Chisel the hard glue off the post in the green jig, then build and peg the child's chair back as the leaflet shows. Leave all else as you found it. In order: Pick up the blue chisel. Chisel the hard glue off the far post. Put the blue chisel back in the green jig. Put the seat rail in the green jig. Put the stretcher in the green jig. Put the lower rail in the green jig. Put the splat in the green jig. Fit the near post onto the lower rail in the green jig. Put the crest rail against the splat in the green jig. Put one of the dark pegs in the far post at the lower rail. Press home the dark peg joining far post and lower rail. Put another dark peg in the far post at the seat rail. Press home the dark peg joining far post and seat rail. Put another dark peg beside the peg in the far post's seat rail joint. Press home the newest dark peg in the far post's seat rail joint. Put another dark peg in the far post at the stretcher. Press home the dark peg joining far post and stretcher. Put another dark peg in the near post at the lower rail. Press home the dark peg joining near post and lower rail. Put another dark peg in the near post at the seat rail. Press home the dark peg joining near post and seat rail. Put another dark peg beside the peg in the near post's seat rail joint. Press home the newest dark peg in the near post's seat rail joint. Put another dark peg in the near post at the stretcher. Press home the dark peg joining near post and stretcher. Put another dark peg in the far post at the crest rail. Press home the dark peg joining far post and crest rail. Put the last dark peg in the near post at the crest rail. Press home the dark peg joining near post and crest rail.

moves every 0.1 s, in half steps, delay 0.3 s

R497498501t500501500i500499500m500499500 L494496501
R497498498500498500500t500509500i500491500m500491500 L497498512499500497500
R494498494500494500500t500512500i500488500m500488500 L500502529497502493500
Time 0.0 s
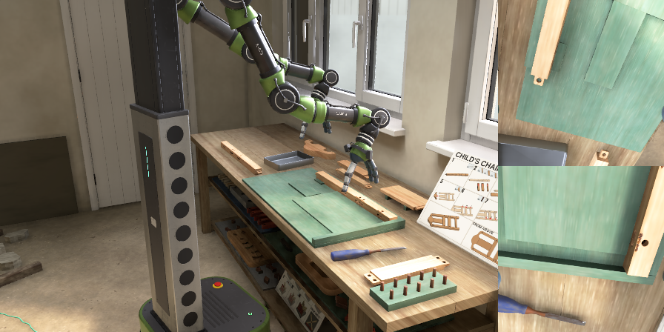C518 R594650647500600500582500557126t500425646i512574647m488574647e525570649 L566628745500600500417500444126t500575645i512426647m488426647e501539746

R493498486500490500500t500511500i500489500m500489500 L502508552496502488500
R492500480500486500500t500510499i500490499m500490499 L501510572497504483500
R489500473500484500500t500511500i500489500m500489500 L496510590497504479500
R486502470500482500500t500511500i500489500m500489500 L491510602498506475500
R486502467498480499500t500512500i500488500m500488500 L484510609499506473500
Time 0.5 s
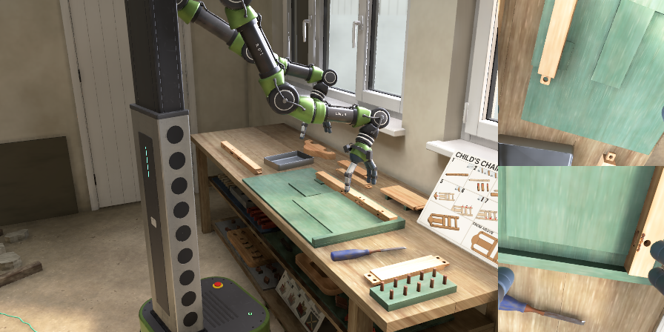C518 R593650645500600500580500560106t500437646i512561647m488561647e524570649 L567629750504600499417502444126t500575645i512426647m488426647e501539748

R486500467498478499500t500511500i500489500m500489500 L480508614500506474500
R487500465500478500500t500511500i500489500m500489500 L473504614502506475500
R485502464500478500500t500505500i500496500m500496500 L468500611504508476500
R486504462500480500500t500517498i500487499m500487499 L460498608504508476500
R485504464498478499500t500504500i500497500m500497500 L454498606505508477500
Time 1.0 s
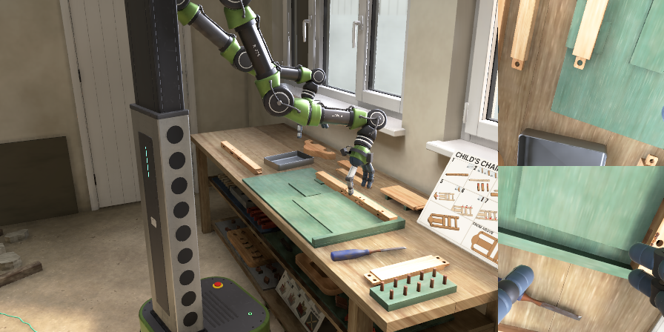C518 R591650639500600500571500570073t500454646i512544647m488544647e521572647 L566632772521598496416516448126t500575645i512426647m488426647e491549757

R485504464498478499500t500517497i500486498m500486498 L447496604508508477500
R484504466498478499500t500495500i500503500m500503500 L442494600510508478500
R487502465500480500500 L433490595509508479500
R487502465500480500500t500490501 L428486592510508480500
R487502465500480500500 L420482586511508483500
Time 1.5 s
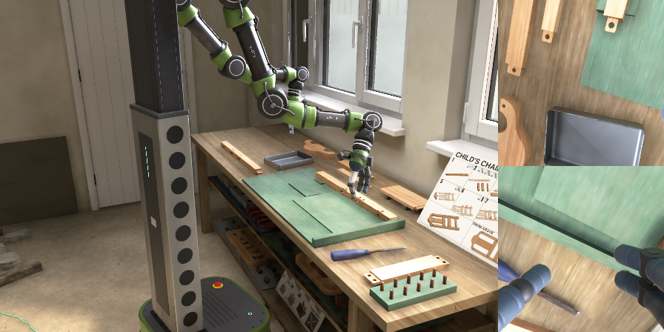C518 R589651632499600500560500580050t500467645i512534646m488534646e516573645 L559631793536593497417531453126t500575645i512426647m488426647e478557764

R490502465499478497500 L418480582513510484500
R491502463498478499500 L412478576514510485500
R488504463500478500500 L405478572516508487500
R490502465500478500500 L401478564515508488500
R487500465500478500500 L397478559517508489500
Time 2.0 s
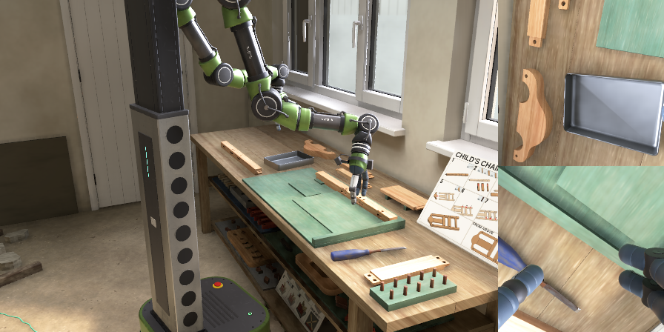C518 R586652624500600500546500589060t500461645i512538646m488538646e511575644 L543628814550587501420546462126t500575645i512426647m488426647e463565766

R487500465498478499500 L396476554515508491500
R486502462498480499500 L396476549517508492500
R489502462498480499500 L395474544516510494500
R488502463500480500500 L393474535518510495500
R488504463500478500500 L392472527518508498500
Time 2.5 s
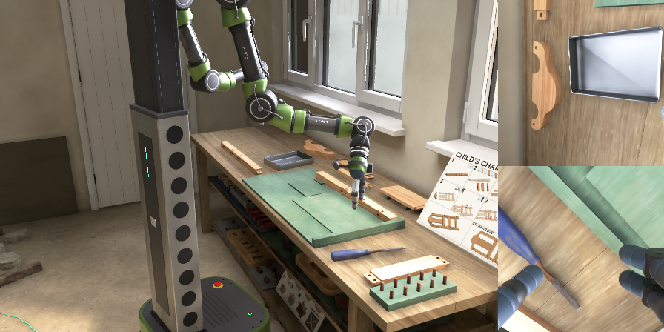C518 R584653616499600500531500595060t500461645i512538646m488538646e507576643 L522623827557582507422557473126t500575645i512426647m488426647e449571763

R488504463500478500500 L391468517518508498500
R488504463500478500500 L390466514519508500500
R487502465498478499500 L388464510518508502500
R487502465498478499500 L389466506517506504500
R487502465498478499500 L390468497516506505500
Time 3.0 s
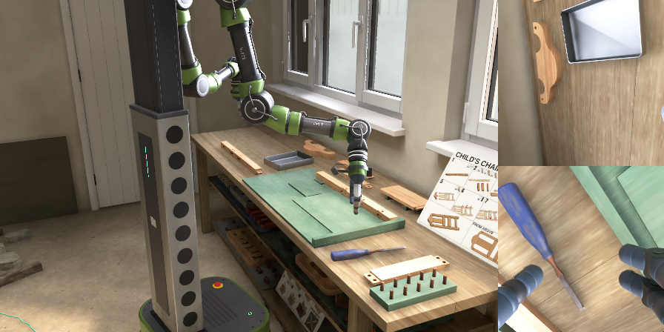C518 R582654608499600500516500599060t500461645i512538646m488538646e504576642 L500617834561578514423562486126t500575645i512426647m488426647e438575756

R488502463500480500500 L392468489516506505500
R489502462500480500500 L395468482516506508500
R489502462500480500500 L398464474516506508500
R490502465500478500500 L397464468515506510500
R488502468500480500500 L401462464514506512500
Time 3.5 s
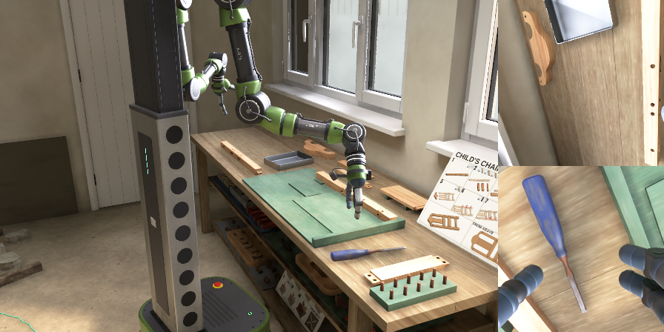C518 R580655601499600500500500600060t500461645i512538646m488538646e500577642 L477610835559578520421561497126t500575645i512426647m488426647e430577747

R486500470498480499500 L409462464512506510500
R489500473499484497500 L423466469510504511500
R491500477499486497500 L437472473508504510500
R494500484 L457480482
R495500492500496500500 L476490489
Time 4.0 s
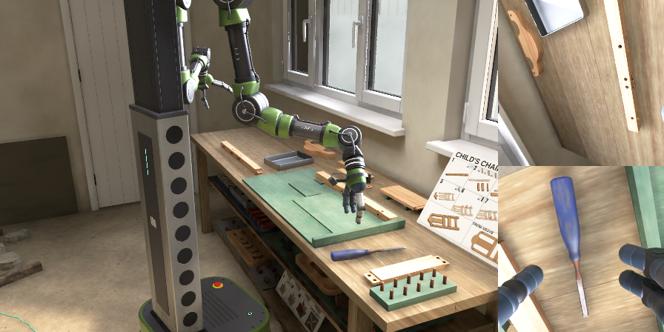C518 R578655594499600500485500599060t500461645i512538646m488538646e498577642 L456602828555580526417555507126t500575645i512426647m488426647e425578734

L491496496502500501500
hold
hold
hold
hold
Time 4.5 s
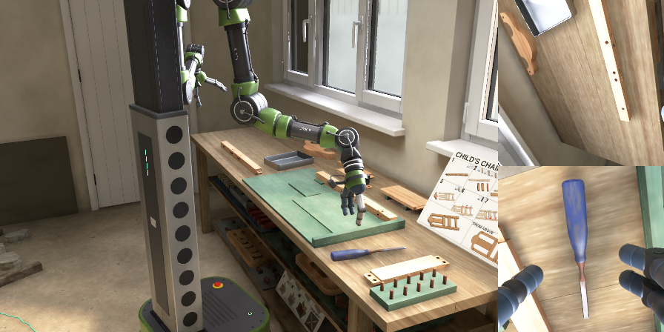C518 R577655591500600500480500598060t500461645i512538646m488538646e497577642 L450599825552581527415552510126t500575645i512426647m488426647e425577729

hold
R497498498 L497498498
hold
L496500499
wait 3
R497508501501498498500t500505500i500495500m500495500 L498498499
R496520499501498496500t500509499i500494499m500494499
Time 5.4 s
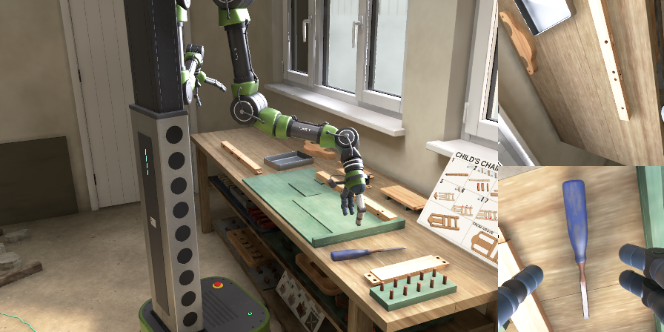C518 R577655591500600500481500598060t500461645i512538646m488538646e497577642 L449599825552581528415552510126t500575645i512426647m488426647e425577729

R492534497501500491500t500503500i500497500m500497500
R492544495502500489500t500509498i500493499m500493499
R492556495503500488500t500499501i500500501m500500501
R491562492503500485500
R490566493503500485500
R490568493503500485500i500501500m500501500
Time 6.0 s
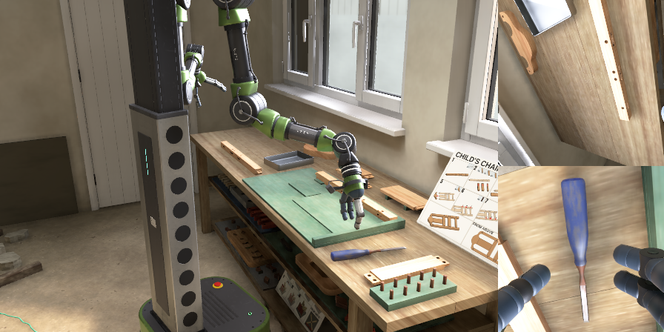C518 R576659591502600500480500598050t500467645i512533646m488533646e496577642 L449599825552581528415552510126t500575645i512426647m488426647e425577729

R493568493502500487500
R494568494502500489500
R499564497501500491500
R502558501
R503550502
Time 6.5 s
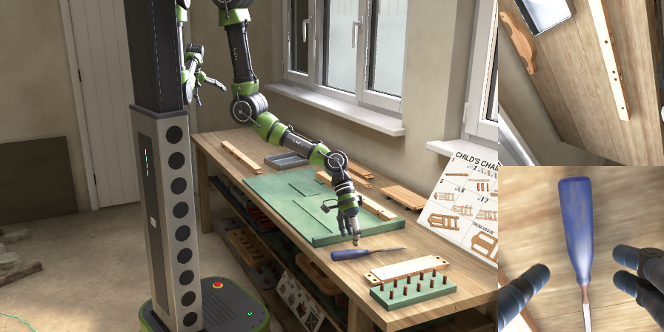C518 R575674590513599503480500598050t500466646i512533647m488533647e497577641 L449599825552581528415552510126t500575645i512426647m488426647e425577729

R503538502
R502522501
hold
hold
hold
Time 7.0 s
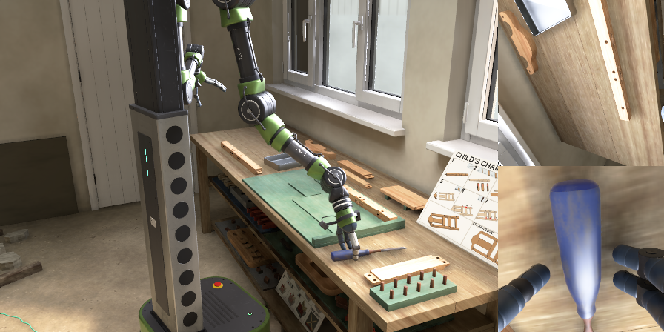C518 R576686590517599503480500598050t500466646i512533647m488533647e504576637 L449599825552581528415552510126t500575645i512426647m488426647e425577729

Rt500505500i500496500m500496500
Ri500495500m500495500
Rt500506500i500495500m500495500
Rt500506500i500495500m500495500
Rt500506500i500495500m500495500
Rt500506500i500495500m500495500
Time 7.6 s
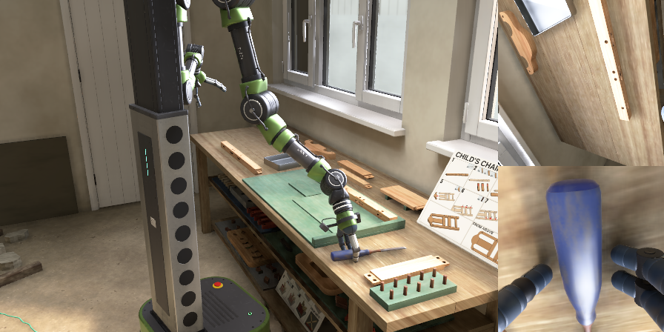C518 R576687590517599503480500598044t500469646i512531647m488531647e506575636 L449599825552581528415552510126t500575645i512426647m488426647e425577729

Rt500506500i500495500m500495500
Rt500506500i500495500m500495500
Rt500501500i500495500m500495500
Ri500500499m500495500
Rt500514495i500490497m500491497
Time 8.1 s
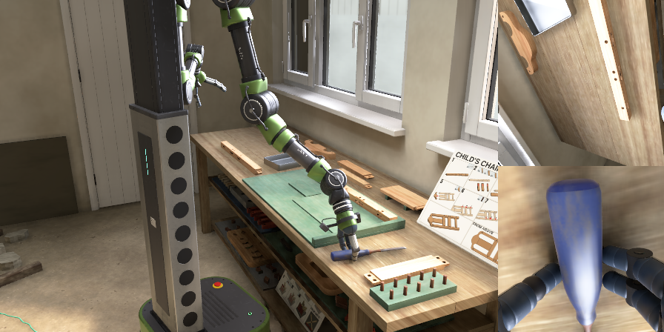C518 R576687590517599503480500598029t500478646i512524647m488524647e506575636 L449599825552581528415552510126t500575645i512426647m488426647e425577729

Rt500527487i500481493m500483493
Rt500536480i500473489m500475488
Rt500533481
Rt500531483m500474489
hold
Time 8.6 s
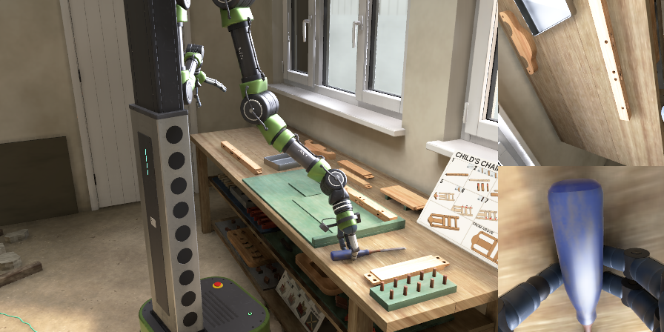C518 R576688590517599503480500598023t500481645i512522646m488521647e506575636 L449599825552581528415552510126t500575645i512426647m488426647e425577729

hold
R497486501
R497470501
R499452502500502500500
R502442504500504500500
R506436509500512500500
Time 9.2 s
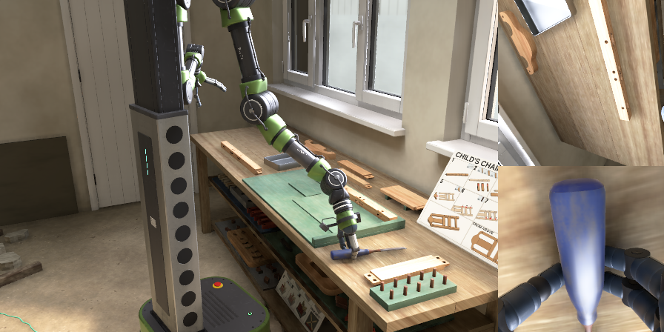C518 R576687590517599503480500598022t500482644i512522646m488521646e505576636 L449599825552581528415552510126t500575645i512426647m488426647e425577729

R509436515500520500500
R515438522500528500500
R516442527500532500500
R519442529500534500500
R517442533503534499500m500473488
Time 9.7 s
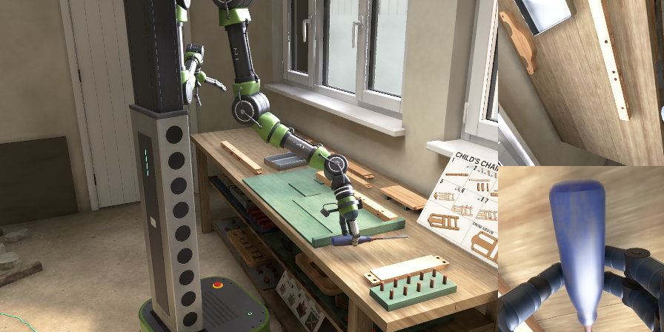C518 R577675591517599502488500599022t500482644i512522646m488521646e498577640 L449599825552581528415552510126t500575645i512426647m488426647e425577729

R515444531503534499500
R513448528502530501500
R510458521500526500500
R509468515500520500500
R503480509
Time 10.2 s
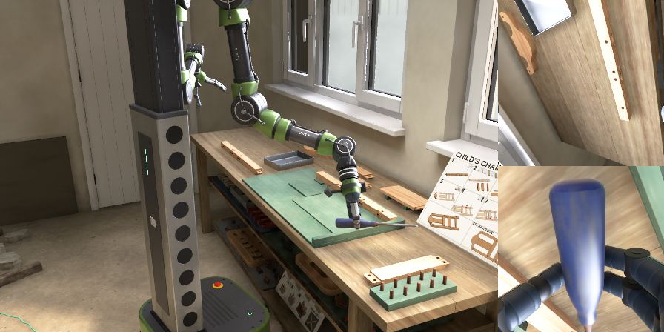C518 R581663598517598498512500599022t500482644i512522646m488521646e497577642 L449599825552581528415552510126t500575645i512426647m488426647e425577729

hold
hold
hold
hold
B500501507
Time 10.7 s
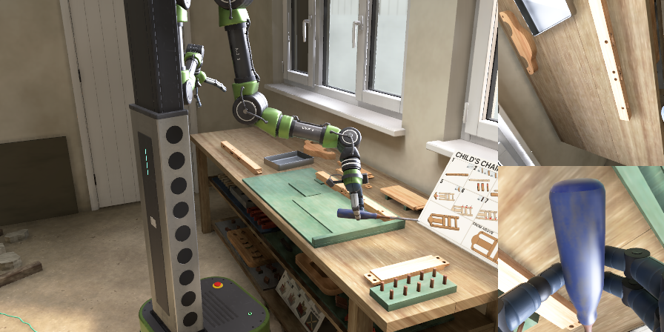C518 R582658600517599496523500597022t500482644i512522646m488521646e498577643 L449599825552581528415552510126t500575645i512426647m488426647e425577729

B501502518
B502504531
Rt500530484i500472488 B503505543
B504506555
B505507564
B505509570
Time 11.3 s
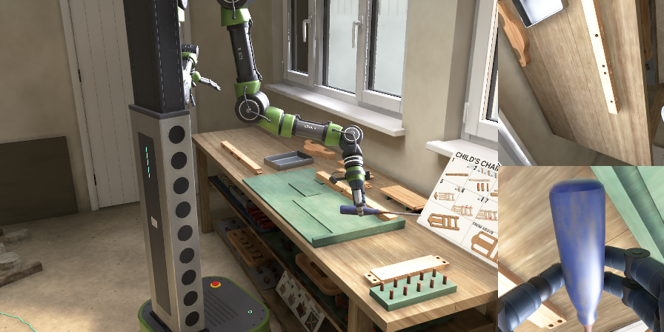C518 R587658611517599497517500599022t500482644i512522646m488521646e499577646 L440599826550581531414551504126t500575645i512426647m488426647e422577729

B505509575
B505509577
B505509577
B505509575
B504509571
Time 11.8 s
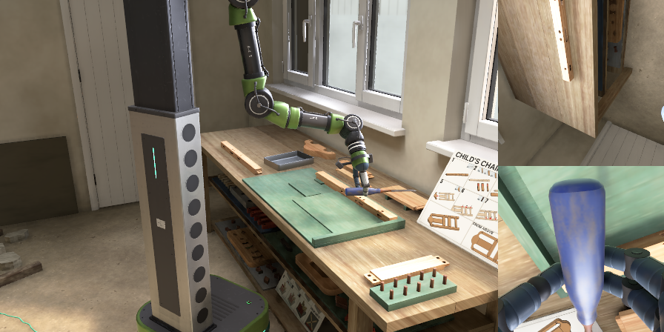C518 R599658655517599501491500600022t500482644i512522646m488521646e505577666 L402599827541581542416552483126t500575645i512426647m488426647e410577728

B504508563
B504507554
B503505543
B502503532
B501502518
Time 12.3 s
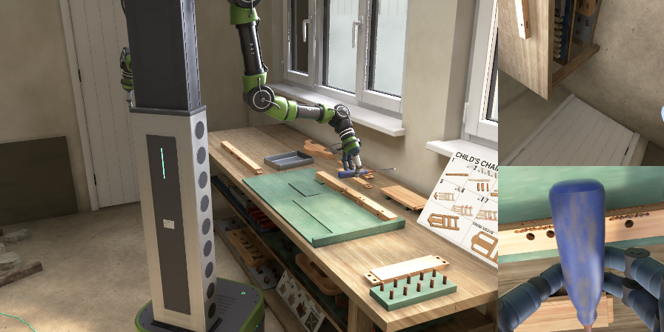C518 R599658701516599506466500594022t500482644i512522646m488521646e505577689 L365599817529581551423552462126t500575645i512426647m488426647e398577723

hold
hold
Rt500529485m500472487
hold
hold
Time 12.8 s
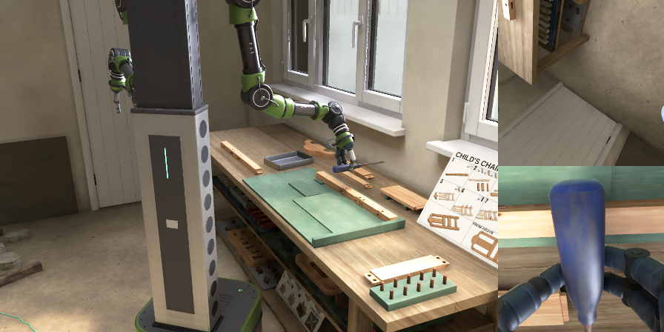C518 R596658716516599507459500591022t500482644i512522646m488521646e504577697 L354599812525581554427552456126t500575645i512426647m488426647e393577721

hold
R495498504500506500500
R492500509502510501500
R488500518501518503500
R485502523502524504500
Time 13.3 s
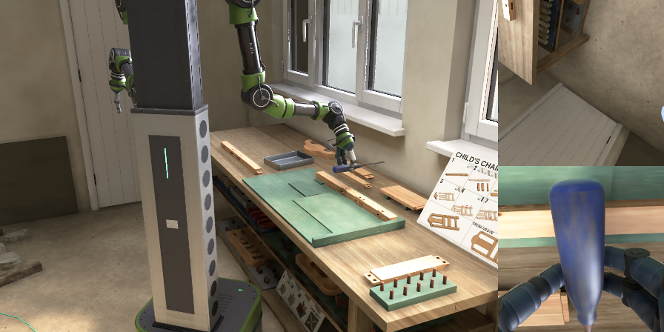C518 R597658715515599507459500591022t500482644i512522646m488521646e504577697 L354599812524581554427552456126t500575645i512426647m488426647e393577721

R483502530502530504500
R481502533501532506500
R481502536501534506500
R483502537501534506500
R480504535503534507500
